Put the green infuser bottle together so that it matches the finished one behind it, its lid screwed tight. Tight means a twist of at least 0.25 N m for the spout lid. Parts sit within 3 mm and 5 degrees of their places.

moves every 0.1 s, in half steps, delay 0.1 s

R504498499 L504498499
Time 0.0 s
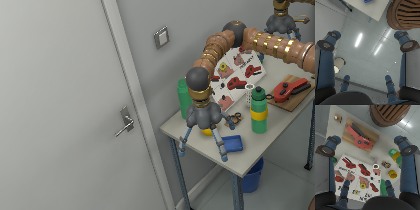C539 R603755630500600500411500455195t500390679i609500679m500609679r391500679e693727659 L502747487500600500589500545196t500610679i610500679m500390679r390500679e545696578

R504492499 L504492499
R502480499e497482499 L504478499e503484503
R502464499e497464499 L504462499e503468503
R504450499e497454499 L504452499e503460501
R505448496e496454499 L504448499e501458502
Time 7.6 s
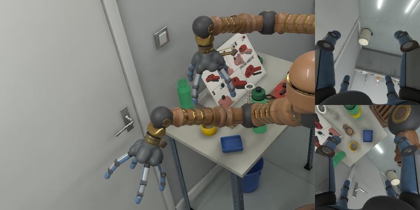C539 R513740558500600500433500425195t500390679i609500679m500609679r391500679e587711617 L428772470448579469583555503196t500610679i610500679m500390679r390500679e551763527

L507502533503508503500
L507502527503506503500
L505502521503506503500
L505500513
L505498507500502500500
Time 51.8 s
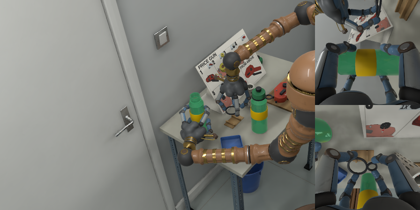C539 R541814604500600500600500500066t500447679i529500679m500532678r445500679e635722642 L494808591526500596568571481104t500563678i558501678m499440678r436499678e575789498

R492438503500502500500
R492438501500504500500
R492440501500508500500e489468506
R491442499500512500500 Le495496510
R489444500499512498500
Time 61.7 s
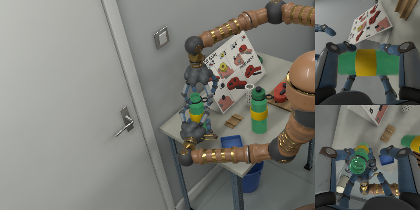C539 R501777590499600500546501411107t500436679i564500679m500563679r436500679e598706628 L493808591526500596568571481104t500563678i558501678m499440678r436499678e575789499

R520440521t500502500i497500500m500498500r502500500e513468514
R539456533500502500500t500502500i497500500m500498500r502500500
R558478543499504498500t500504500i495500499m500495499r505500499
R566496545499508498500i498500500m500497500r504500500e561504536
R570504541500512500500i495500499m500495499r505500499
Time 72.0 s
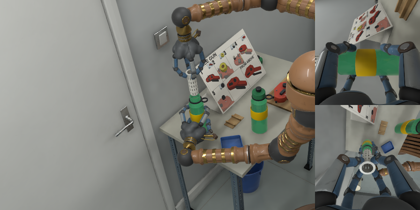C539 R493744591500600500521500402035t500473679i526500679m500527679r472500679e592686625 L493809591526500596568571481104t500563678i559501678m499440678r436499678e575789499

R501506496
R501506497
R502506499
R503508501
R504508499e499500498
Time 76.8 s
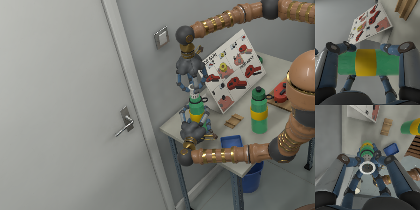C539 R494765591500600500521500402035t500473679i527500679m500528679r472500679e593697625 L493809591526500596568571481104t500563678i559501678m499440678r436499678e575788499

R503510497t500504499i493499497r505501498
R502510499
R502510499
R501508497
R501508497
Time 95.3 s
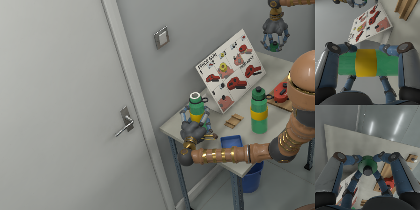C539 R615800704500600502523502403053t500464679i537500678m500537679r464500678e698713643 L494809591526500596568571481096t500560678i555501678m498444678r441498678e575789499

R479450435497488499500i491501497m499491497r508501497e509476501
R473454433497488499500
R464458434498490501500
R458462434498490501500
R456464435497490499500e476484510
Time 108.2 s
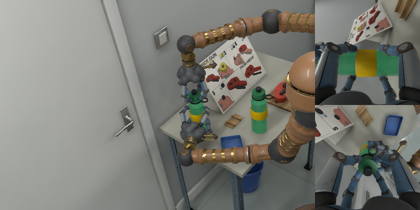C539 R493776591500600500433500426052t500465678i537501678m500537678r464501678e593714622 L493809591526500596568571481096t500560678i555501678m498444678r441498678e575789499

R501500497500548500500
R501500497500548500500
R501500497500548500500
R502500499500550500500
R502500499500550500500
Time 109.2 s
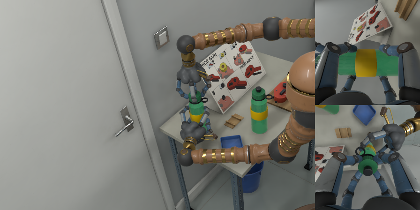C539 R494776591501600499401501510052t500465678i537501678m500537678r465501678e592722619 L493809591526500596568571481096t500560678i555501678m498444678r441498678e575789499

R502500499500548500500
R502500499500548500500
R502500499502548499500
R501500497502550499500
R501500497501550502500
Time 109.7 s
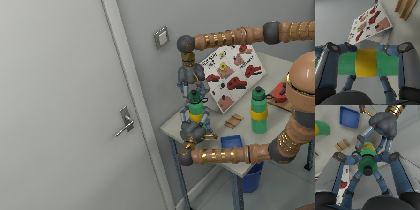C539 R494777591501600499416501554052t500465678i537500678m500537678r465501678e592726617 L493809591526500596568571481096t500560678i555501678m498444679r440498678e575789499

R502500499501548502500
R502500499500548500500t499511496i486500495m498483494r515501495
R502500499500548500500
R501500497500548500500
R501500497502548499500t499511495m498483493r516501493
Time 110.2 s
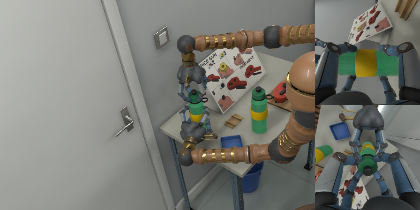C539 R494777591500600499450501587052t500465678i537500678m500537678r465501678e592730615 L493809591526500596568571481096t500560678i555501678m498444679r440498678e575789499

R502500499502548499500
R502500499501548502500
R502500499501548502500t499511495r514501494
R504500499500548500500
R502500499500548500500
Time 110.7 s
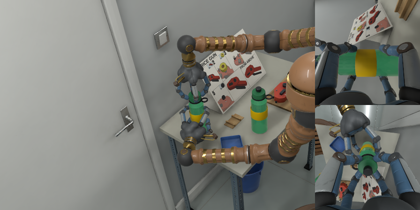C539 R494777591500600499495501600052t500465678i537500678m500537679r465501678e592735612 L493809591526500596568571481096t500560678i555501678m498444679r440498678e575789499

R501500497500548500500t499511495i486501494r515500493
R502498499502548499500 Lm511515495
R502500499502550499500
R502500499501550502500
R504500499501546502500t499511495r514501494
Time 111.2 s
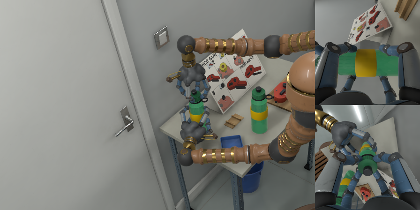C539 R494777591500600499541500591052t500465678i537501678m500537678r465500678e591739608 L493809591526500596568571481096t500560678i555501678m498444678r440498678e575789499

R504500499500540500500
R502500499500532500500
R502500499502518499500t499512496i486500495r515501494
R502498499502506499500
hold
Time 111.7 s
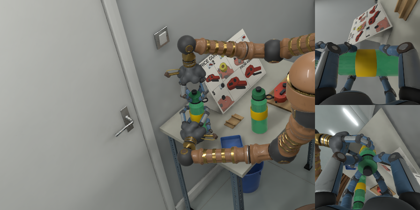C539 R494777591500600500569500573052t500465678i536501678m500537678r464500678e591743606 L493809591527500596568571481096t500560678i555501678m498444678r441498678e575789499

hold
Rt499509496i490500496m499488495r512501495
Rt500503499i496500499m500496499r504500499
Rt500499500i501500500m500501500r499500500
Rt500499500i501500500m500501500r499500500
Rt500498500i502500500m500502500r498500500
Rt500498500i502500500m500502500r498500500
Rt500494500i506500500m500506500r494501500
Rt500491500i506500500m500506500r493500500
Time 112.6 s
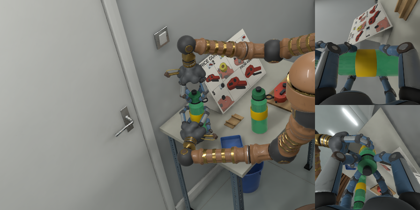C539 R494777591500600500569500573059t500461679i539500679m500539679r461500679e590742606 L493809591526500596568571481096t500560678i555501678m498444678r441498678e575789499

Rr494500500
Rt500497500i503500500m500503500
R503498497500496500500e499492504
R501498497500476500500t500501500e502474523
R501498497500452500500e506450540
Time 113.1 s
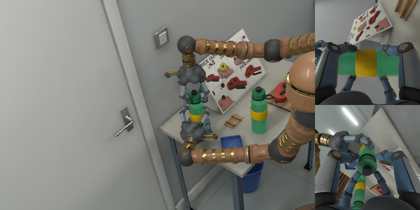C539 R494777590500600500566500575072t500453679i545500679m500545679r455500679e591742606 L493809591526500596568571481096t500560678i555501678m498444678r441498678e575789499

R502498499500428500500e508420559
R504496499498410501500e508394565
R504496501498404501500e507384557
R504496501498406501500e502406537
R503498501496408499500e500448517
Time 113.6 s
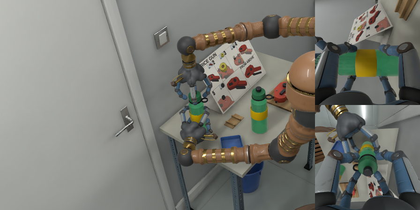C539 R494777591500600501496499600072t500454679i546500679m500546679r454500679e593719620 L493809591526500596568571481096t500560678i555501678m498444678r440498678e575789499

R503498501496406499500
R501496502498406501500e496486501 L502498499
R502498499500408500500
R500498500500408500500e493486498
R499498498500408500500
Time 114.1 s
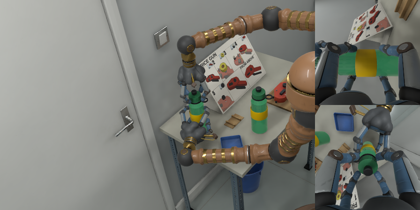C539 R494777591500600500419500559072t500454679i546500679m500546679r454500679e593711623 L493809591526500596568571481096t500560678i555501678m498444678r441498678e575790499

R501498497500408500500e495488498
R504498499500408500500
R504498499500408500500e496488499
R504498499500408500500
R502498499500408500500
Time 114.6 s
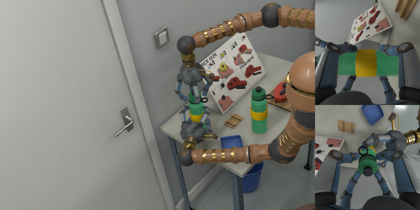C539 R494777591500600500403500474072t500454679i546500679m500546679r454500679e593707624 L493809591526500596568571481096t500560678i555501678m498444678r441498678e575790499

R501498497500408500500e494490496
R501500497500408500500
R501498497500408500500e495490498
R503500497500408500500
R502496499501408502500e495492498
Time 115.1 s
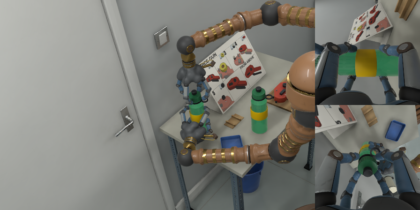C539 R493777591501600500459500409072t500454679i546500679m500546679r454500679e592704624 L493809591526500596568571481096t500560678i555501678m498444678r441498678e575789499

R502498499500414500500
R502500499500422500500
R503500497500438500500e496496499
R503496497501460502500 Le496504506
R501496497501478502500
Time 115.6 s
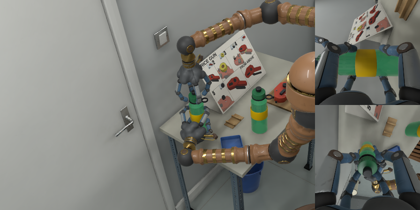C539 R493777591500600500529500404072t500454679i546500679m500546679r454500679e592702624 L493809591526500596568571481096t500560678i555501678m499444678r441498678e575790499

hold
hold
hold
Rt500503500i497500500m500497500r503500500
R501496497t500504499i496500499m500495499r505500499
Rt500502500i499500500m500498500r502500500
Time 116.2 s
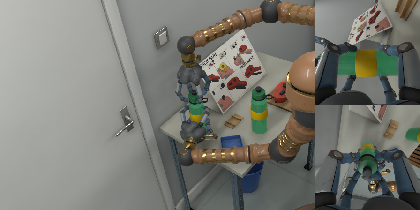C539 R493777591500600500535500406069t500455679i544500679m500545679r456500679e592701625 L493809591526500596568571481096t500560678i555501678m498444678r441498678e575789499

Rt500505500i496500500m500496500r504500500
Rm500496501r504500501
Rt500505500i496500500r504500500
Rt500505500i496500500m500495500r505500500
Rt500505500i496500500m500494500r505500500
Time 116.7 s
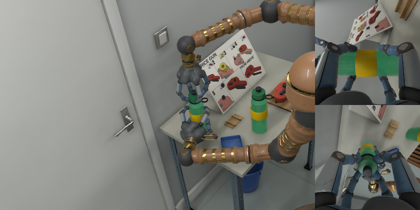C539 R493777590500600500535500406058t500462679i540500678m500539679r461500679e592701625 L493809591526500596568571481096t500560678i555501678m498444678r441498678e575789499

Rt500499500i496500501m500494500r505500500
Rt500502499i498500500m500497499r503500499
Rt500509496i490500496m500489495r511500495
Rt500515494i482500492m500481491r518501492
Rt500517493i479500490m500477489r522500490
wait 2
R504498499500506500500
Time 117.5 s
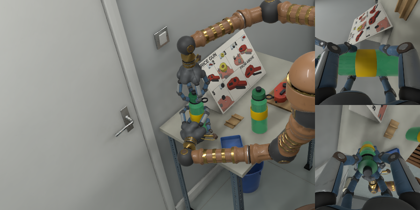C539 R493777590500600500535500406052t500464679i536500678m499536679r464500679e592701625 L493809591526500596568571481096t500560678i555501678m498444678r441498678e575789499

R504500499500512500500
R501500497500518500500
R501502497499526498500
R501502497499532498500
R504500499500534500500
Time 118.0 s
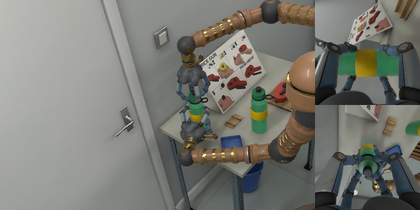C539 R493777591500600500522500402052t500464679i536500678m500536679r464500678e592702624 L493809591526500596568571481096t500560678i555501678m498444678r440498678e575789499

R504502499500536500500
R503502497500536500500
R501500497500536500500
R501500497499536498500
R501502497499536498500
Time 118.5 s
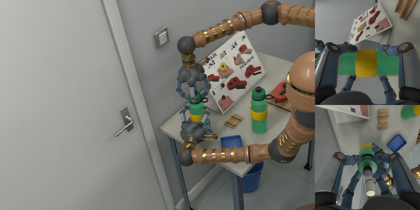C539 R493777591500600500488500401052t500464679i536500678m500536679r464500678e592704624 L493809591526500596568571481096t500560678i555501678m498444678r440498678e575789499

R501502497500536500500
R504500499500536500500
R504500499500536500500
R501500497500536500500i480501491r521498490
R501500497500536500500
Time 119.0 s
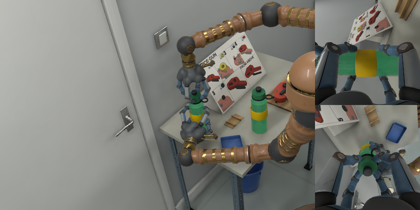C539 R493777591500600501455501411052t500464679i536500678m500536679r465500678e592706624 L493809591526500596568571481096t500560678i555501678m498444678r441498678e575789499

R503500497500536500500
R504500499500536500500
R502502499498536501500
R502500499498536501500
R501500497500536500500
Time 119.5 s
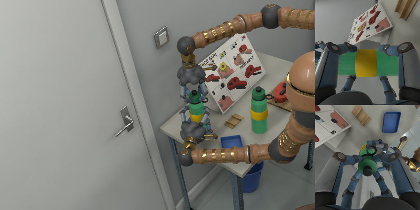C539 R493777591500600500427500432052t500464679i536500678m500536679r465500678e592708623 L493809591526500596568571481096t500560678i555501678m498444678r440498678e575789499

R501500497500536500500
R501500497500536500500
R504500499500536500500
R503500497500536500500
R501500497498536501500
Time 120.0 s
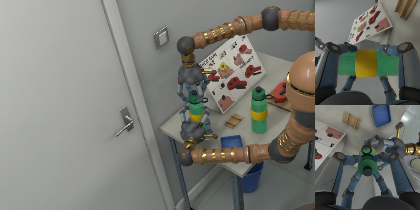C539 R493777591500600501408501461052t500464679i536500678m499536679r465500678e592711623 L493809591526500596568571481096t500560678i555501678m498444678r441498678e575789499

R501500497498536501500
R502500499500536500500
R502500499500536500500
R501500497500536500500
R501500497500536500500
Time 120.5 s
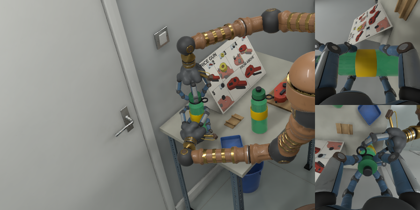C539 R493777591500600500400500495052t500464679i536500678m499536679r465500678e592713622 L493809591526500596568571481096t500560678i555501678m498444678r441498678e575789499

R501500497500536500500
R502500499498536501500
R502500499498536501500
R503500497500536500500
R503500497500536500500
